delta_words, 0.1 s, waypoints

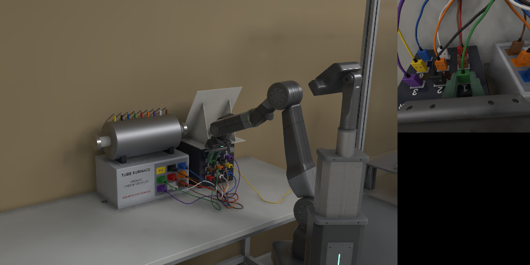R 68 636 1930, -28 87 40, -81 0 -58, 24. Base. Camera 781, 0 25 97, 100 -1 0

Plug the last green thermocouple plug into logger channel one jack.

R left 2 away 2 tipleft 1 close 24 B501499500
